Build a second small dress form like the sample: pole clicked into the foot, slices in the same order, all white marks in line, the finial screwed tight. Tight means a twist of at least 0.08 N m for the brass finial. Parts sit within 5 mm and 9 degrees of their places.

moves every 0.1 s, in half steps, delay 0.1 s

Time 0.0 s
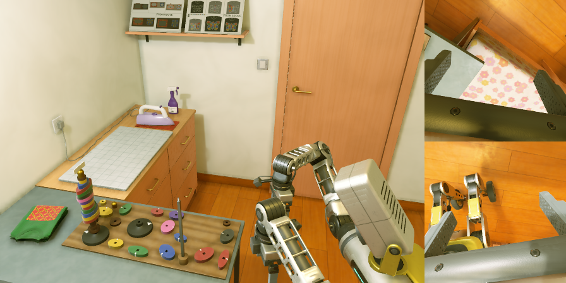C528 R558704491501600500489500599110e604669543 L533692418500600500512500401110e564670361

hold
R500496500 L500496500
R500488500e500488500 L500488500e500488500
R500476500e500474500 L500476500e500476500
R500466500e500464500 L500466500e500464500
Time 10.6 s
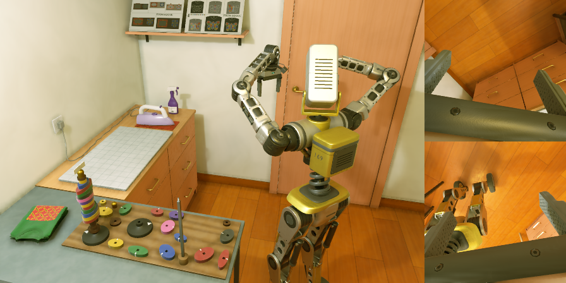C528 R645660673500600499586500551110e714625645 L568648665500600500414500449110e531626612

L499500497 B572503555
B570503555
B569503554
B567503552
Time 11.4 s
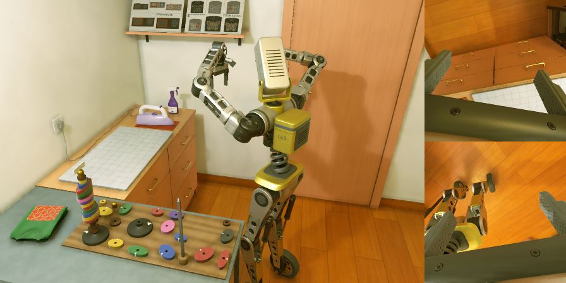C528 R575660722500600499566500575110e648625719 L505648691500600500434500424110e486626629

B554502542
B551502539
B548502536
B544501534
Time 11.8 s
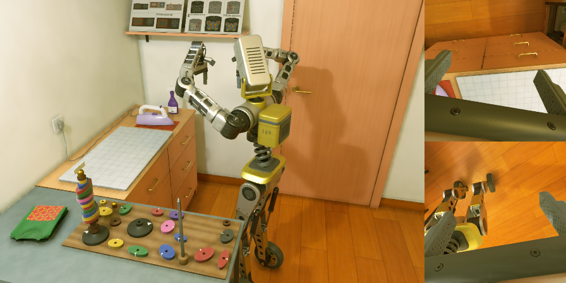C528 R544660735500600499556500583110e616625742 L478648695500600500444500417110e466626632

B540501531
R503500499 B536501528
B532501524
B528500521
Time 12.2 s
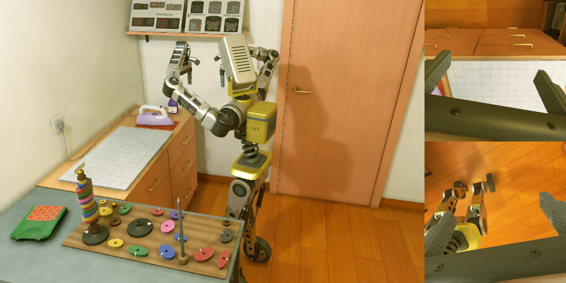C528 R520660742501600499548500588110e590625756 L458648696500600500452500412110e451626632

L502500501 B523500518
B519500515
B514500511
B510500508
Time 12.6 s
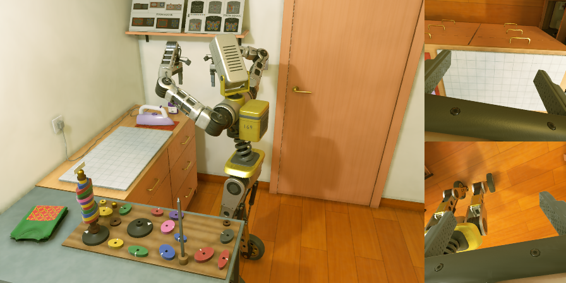C528 R506660745501600499544500590110e574625764 L447648696500600500457500410110e443626632

R503500499 B506500504
hold
hold
hold
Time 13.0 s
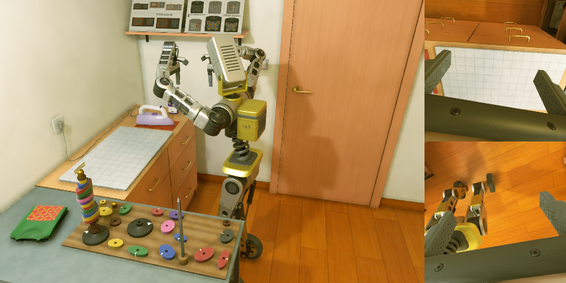C528 R504660746501600499543500590110e570625765 L444648696500600500458500409110e440626632

hold
hold
hold
L501500498
L500504493502502497500
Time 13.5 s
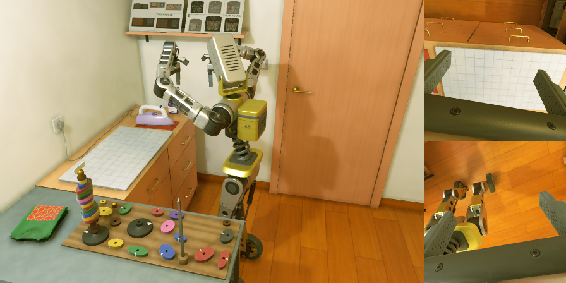C528 R504660746500600499543500590110e570625765 L445648696500600500458500409110e441626632

L499510483504504491500
L499514473504506486500
L500518464507508483500
L504520454509510479500
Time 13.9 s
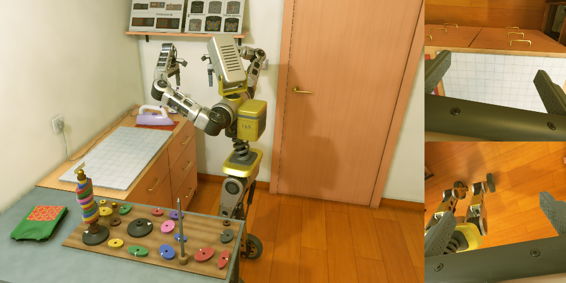C528 R504660746500600499543500590110e570625765 L445650693506600502455505411110e437629628

L504524443511510476500
L508528433511510476500
L511532426511510476500
L518534418511510476500
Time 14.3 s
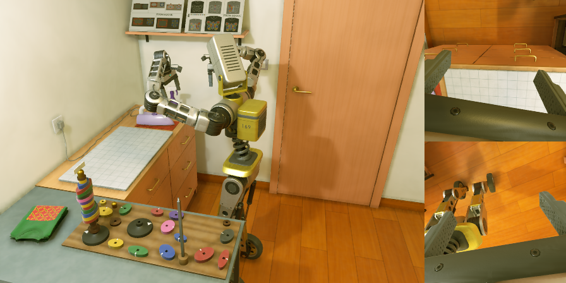C528 R504660746500600499543500590110e570625765 L446656681523597509451519415110e429638614

L525534411511508476500
L532536408509506479500e498564401
L537538407508504481500e508562407
L543540409504504483500
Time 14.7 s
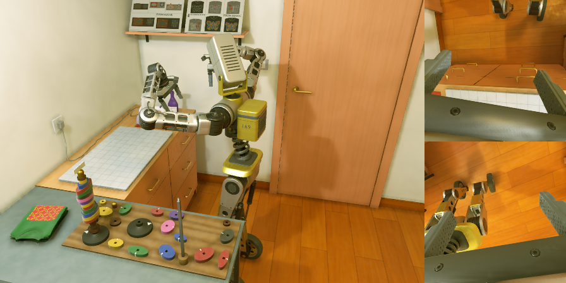C528 R504660746500600499543501590110e570625765 L451663662539591515450535420110e427652593

L550538413501504484500
L553536420499502487500
L552534429498502489500
L551530438497502491500
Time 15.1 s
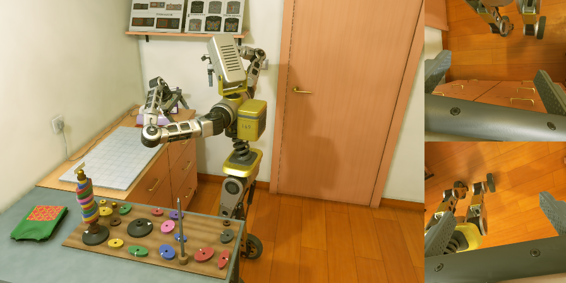C528 R504660746500600499543500590110e570625766 L461672643549586516453542422110e432662572

L546524449496500492500e532518454
L538520460494500494500e527514463
L529516471495502497500
L518510480497502498500
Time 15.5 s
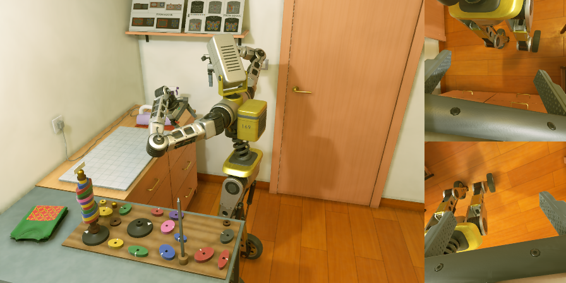C528 R504660746500600499543500590110e570625765 L471677631554583514455542421110e440666560

L508504491
hold
hold
L499498502
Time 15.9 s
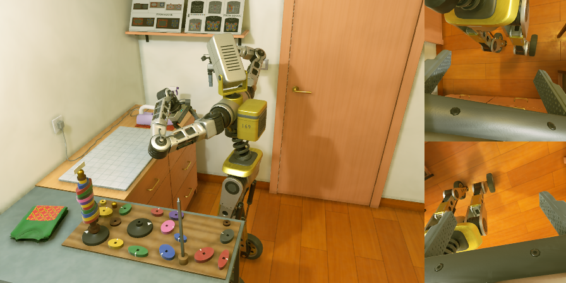C528 R504660746500600499543500590110e570625766 L473679629555583512455542421110e442666558

L501492503502500501500
L500476507506502502500
L504454512515506503500
L509430515524512504500
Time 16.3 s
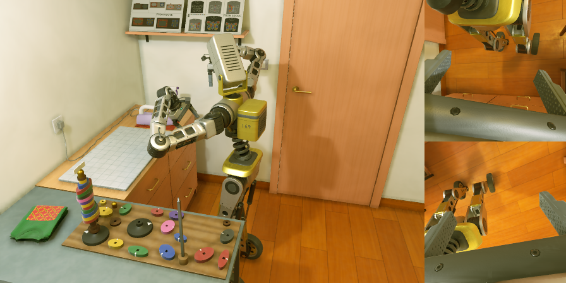C528 R504660746500600499543500590110e570625766 L473675630554583514454544423110e441665559

L520406513532516506500
L533386505536524507500
L551372488541532508500
L571364468545540508500e478452545
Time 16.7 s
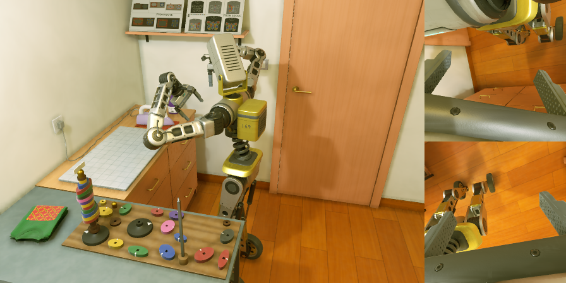C528 R504660746500600499543500590110e570625766 L479653632553580527441558444110e437659565

L591364438547550509500e480442552
L605376406544560513500e486432553
L612400373539568516500e496422553
L608428344533576519500e506416552
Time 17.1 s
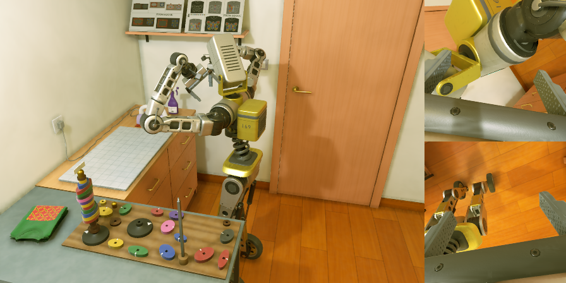C528 R504660746500600499543500590110e570625765 L499625615558575531423563492110e433646575

L592458321528582523500e517412550
L565488310520586528500e526414548
L534512310511586534500e535416545
L501524321505582537500e542420542
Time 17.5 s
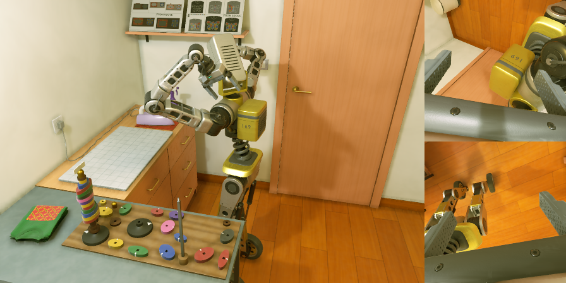C528 R504660746500600499543500590110e570625765 L516618577555583511426543551110e437627586

L472528338497576537500e547428538
L452526363493568536500e547438534
L438518390493560536500e546446528
L435510417491550532500e542456523
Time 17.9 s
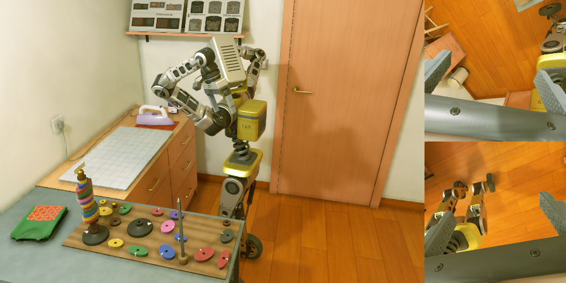C528 R504660746501600499543500590110e570625765 L509624544530595487453526584110e447611593

L443504441492540526500e536466519
L456500461494528520500e527476513
L474500478495516511500e516486508
L489500491497506505500
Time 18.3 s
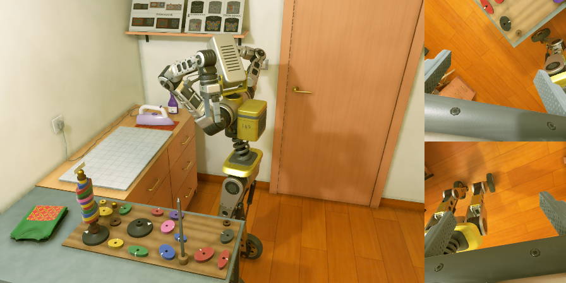C528 R504660746500600499543500590110e570625765 L498625533508597478472523593110e454604596

hold
hold
L500500500
L498504492501502498500
L491516466506508494500
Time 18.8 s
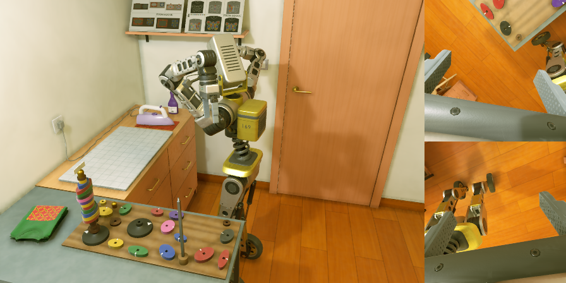C528 R504660746500600499543500590110e570625765 L497625532507597477473524593110e455603597

L480534432511518491500
L466560399517528489500
L449586380519536489500
L433612377520542494500
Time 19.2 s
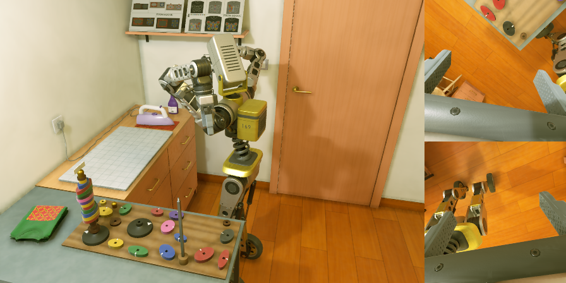C528 R504660746500600499543500590110e570625765 L492632518510598484487518598110e456604587

L417628386518544502500e516536410
L411630406516542508500e520538419
L415616432513536513500e515538433
L430588457510526514500e510530452
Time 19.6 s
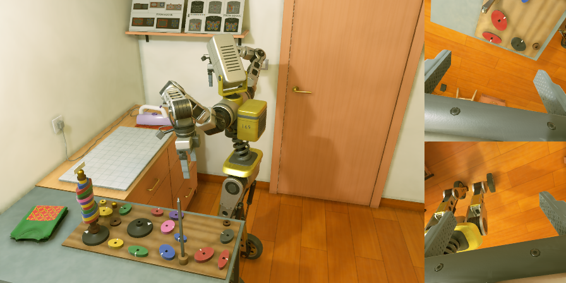C528 R504660746500600499543500590110e570625765 L476658494507600496519503598110e459612567

L456552476505516511500e507518471
L482522491e504506491
L496504499
hold
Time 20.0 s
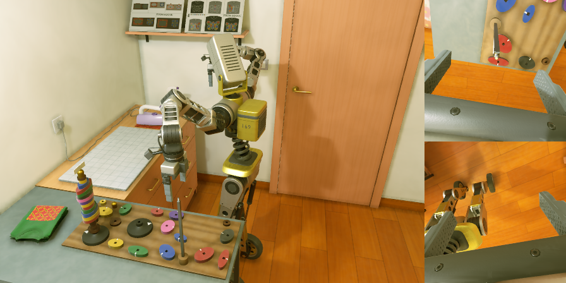C528 R504660746500600499543500590110e570625765 L465671488500600500532500595110e461617560

hold
L504524501500496500460e486512500
L508546503500490500460e474524500
L506558502500490500460e478524497
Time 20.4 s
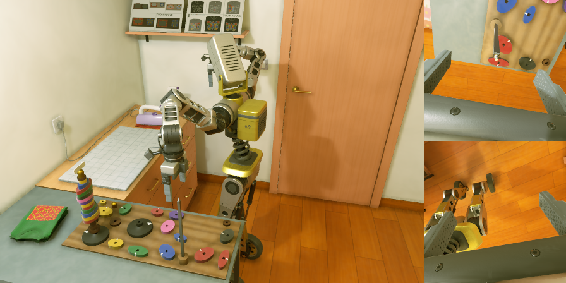C528 R504660746500600499543500590110e570625765 L465673488500600500530500595098e459618560

L504558501500494500474
L503560502
L502560501500498500500
L500554500
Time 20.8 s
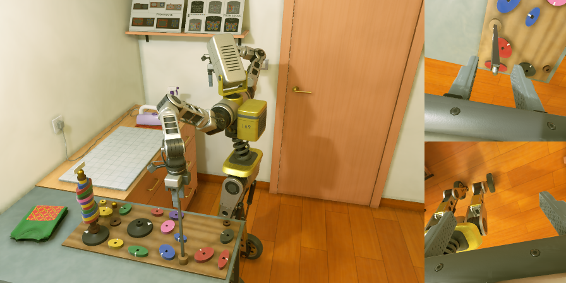C528 R504660746500600499543500590110e570625765 L467686489500600500526500597044e456622560

L500542500
L500522500
hold
hold
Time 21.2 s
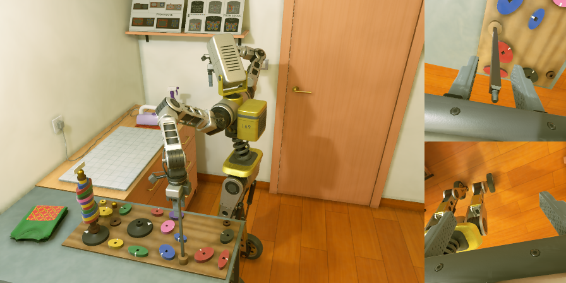C528 R504660746500600499543500590110e570625765 L467695489500600500525500597044e455625558

L500500500500500500460
L500500500500500500460
L500500500500500500464
hold
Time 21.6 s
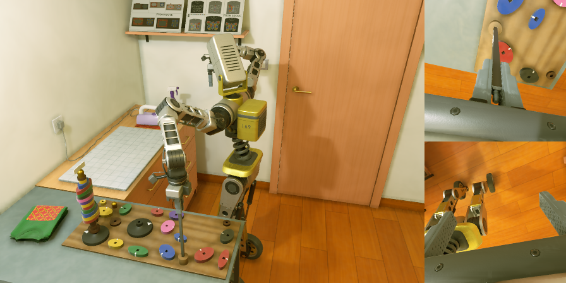C528 R504660746500600499543500590110e570625765 L467695489500600500525500597009e455625558

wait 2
L500480500
L499458502500498500500
L497444505500490500500
L493440510500476500500
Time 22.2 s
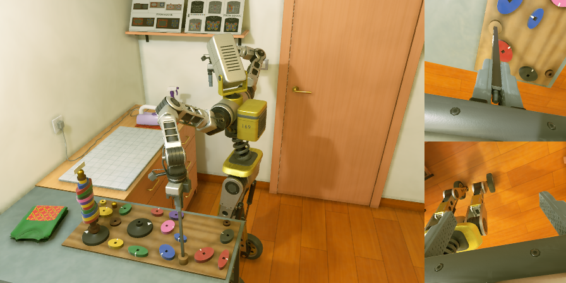C528 R504660746500600499543500590110e570625765 L467691489500600500524500597009e455624559

L482446527500452500500
L469454544500428500500
L455466557500418500500
L449478560500416500500
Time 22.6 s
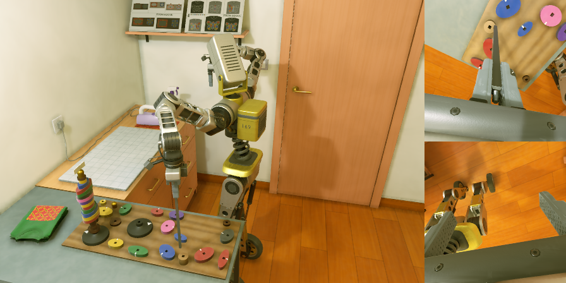C528 R504660746500600499543500590110e570625765 L463679494500600500490500599009e451621566

L445486562500416500500
L440490561500416500500
L435494562502416501500
L431498565502416501500
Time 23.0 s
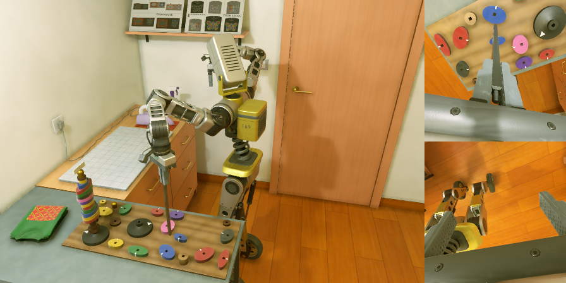C528 R504660746500600500543500590110e570625765 L451676508500600499433501574009e441623580

L427502567500416500500
L423506566500416500500
L422512564500418500500
L425518559502422501500
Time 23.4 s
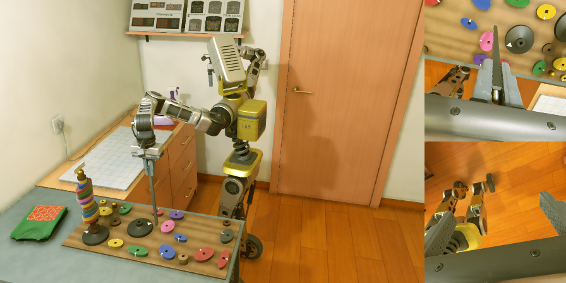C528 R504660746500600499543500590110e570625765 L435676522500600499402500520009e433630594

L444526545502436501500
L465530527500454500500
L485520512500476500500
L496506502
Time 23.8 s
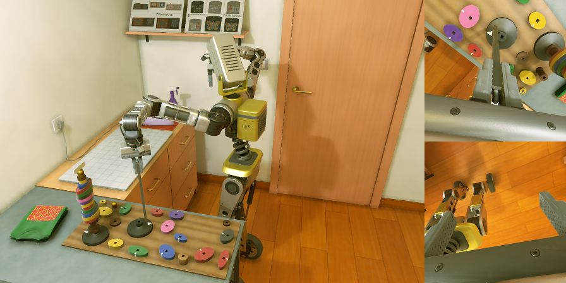C528 R504660746500600499543500590110e570625765 L423681532500600500404500472009e429638603

hold
hold
L488500507
L480500513
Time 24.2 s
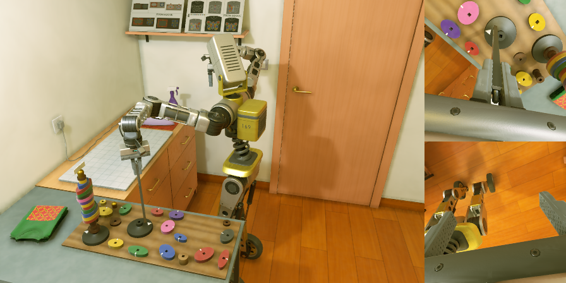C528 R504660746500600499543500590110e570625765 L422682533500600500405500469009e429639604

L472500517
L470502516
L477502513
L485502509
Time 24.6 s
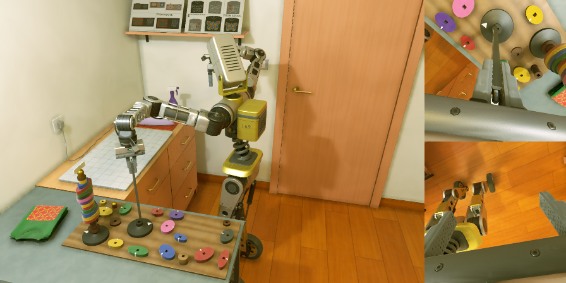C528 R504660746500600499543500590110e570625765 L416683536500600500405500469009e428640606

L491504506
L498508503
L500506500
hold
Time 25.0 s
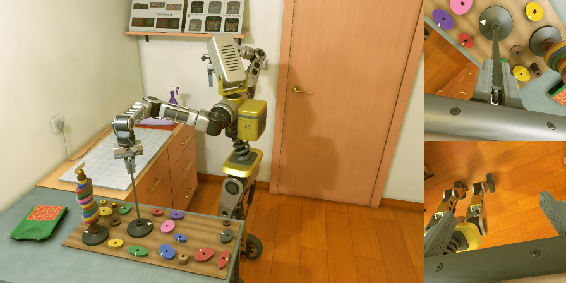C528 R504660746500600499543500590110e570625765 L414684537500600500405500469009e428641607

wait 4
L498502499
L498506499
L500510500
L500510500
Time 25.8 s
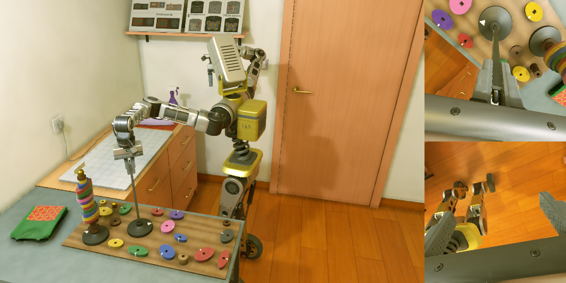C528 R504660746500600499543500590110e570625765 L414685537500600500405500469009e428641607

L500510500
L500510500
L500510500
L502510501
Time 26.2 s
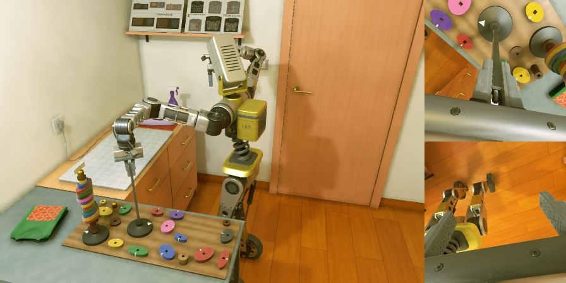C528 R504660746500600499543500590110e570625765 L414687537500600500405500470009e428642607

L502510501
L500510500
L500510500
L500510500
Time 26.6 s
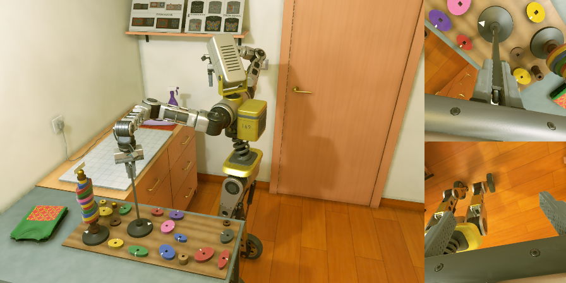C528 R504660746500600499543500590110e570625765 L414689537500600500405500470009e427643608

L500510500
L500510500
L500510500
L500510500
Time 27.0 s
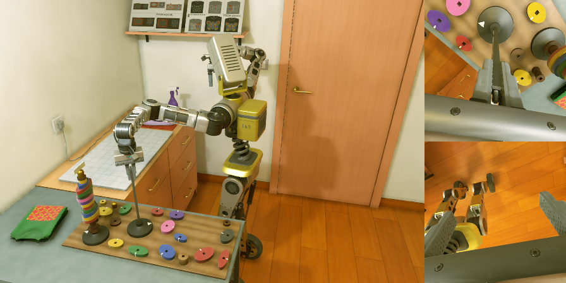C528 R504660746500600499543500590110e570625765 L414692537500600500405500470009e427644608

L500510500
L500512500
L500512500
L498500499
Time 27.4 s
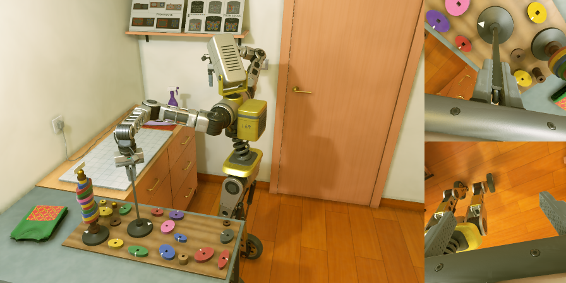C528 R504660746500600499543500590110e570625765 L414693537500600500405500470009e427645608

hold
L500500500
hold
hold
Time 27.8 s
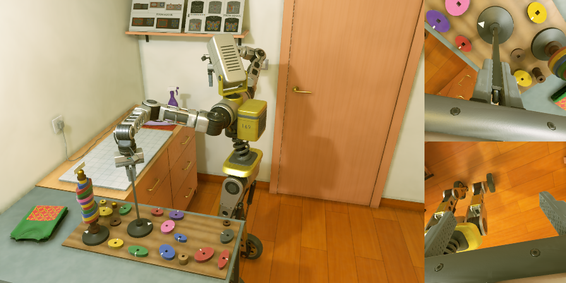C528 R504660746500600499543500590110e570625765 L414693537500600500405500470009e427645608

hold
L500502500500500500531
hold
hold
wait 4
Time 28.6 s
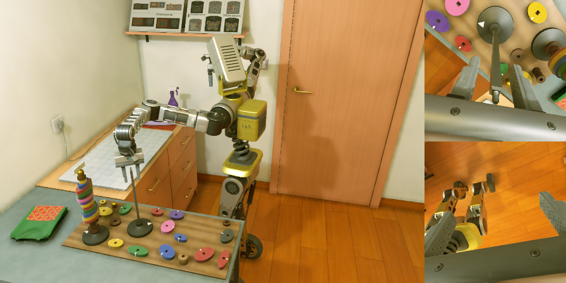C528 R504660746500600499543500590110e570625765 L414693537500600500405500470040e427645608

hold
L500478507496500499500
L498462518491502499500
L487488544483510496500
L479532568474518492528
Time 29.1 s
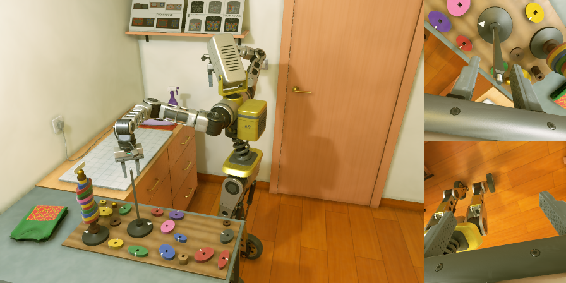C528 R504660746500600499543500590110e570625765 L414688540500600495404499471040e427644611

L470568571472526491500
L468586560476530493500
L466596545479532498500
L461600534483536501500
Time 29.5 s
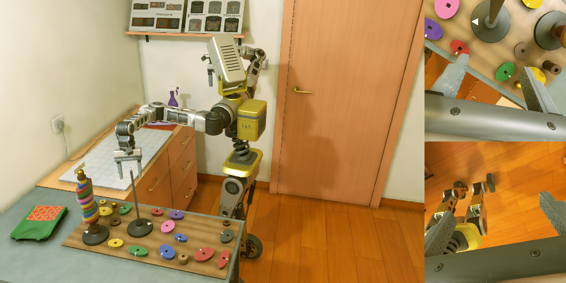C528 R504660746500600499543500590110e570625765 L407704554502597475400500491068e430657633

L455602521486536500500
L451604506488536500500
L447602489490536501500
L446596476493534503500
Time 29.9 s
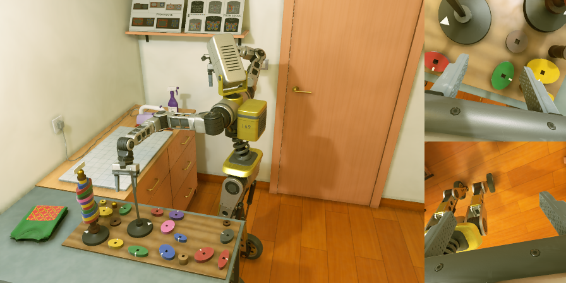C528 R504660746500600499543500590110e570625765 L397727558494594466402500518068e435672640

L447586468496530502500
L452576461496524502500
L464558464499518502500
L477540473501512503500
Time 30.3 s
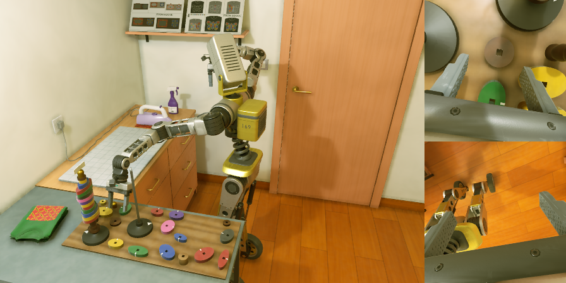C528 R504660746500600499543500590110e570625765 L387745551486593465408501538068e433683632

L488518485
L496506495
L498500499500500500500
hold
hold
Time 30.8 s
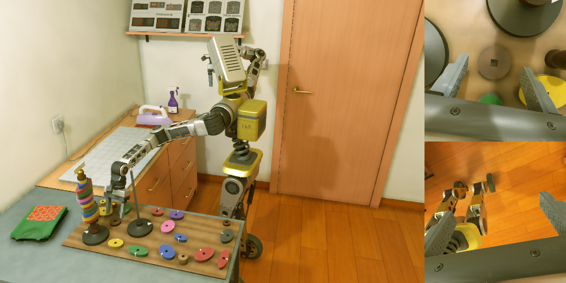C528 R504660746500600499543500590110e570625765 L385749548484593466409500541068e432686627

L500518500500492500500
L500536500500486500500
L499540497500490500500
L497532493
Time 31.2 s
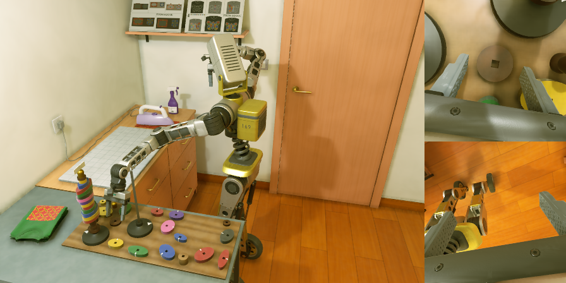C528 R504660746500600499543500590110e570625765 L385754548486593465407500536068e433688626

L496518495
hold
L500500500
L500500500500500500460
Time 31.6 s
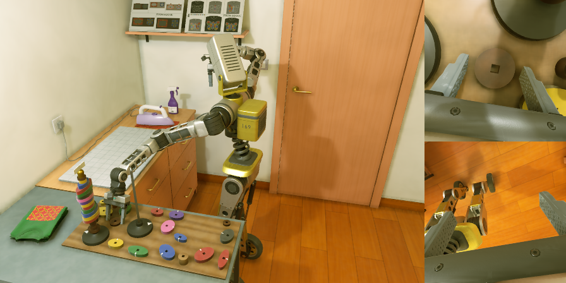C528 R504660746500600499543500590110e570625765 L384757547487593465406500535068e433691623

L500500500500500500460
L500500500500500500460
L500500500500500500490
L500500500500500500490
L500500500500500500490
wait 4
L502474501
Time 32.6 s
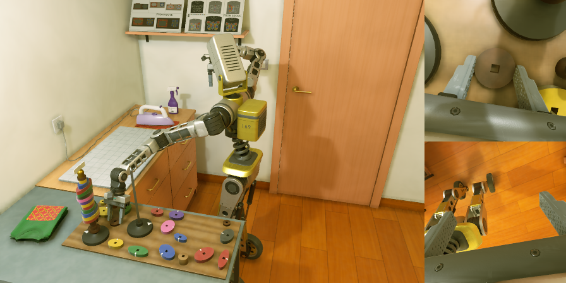C528 R504660746500600499543500590110e570625765 L384757547487593465406500535050e433691623

L505446503500498500500
L510420507500496500500
L518404509500494500500
L527394510500490500500
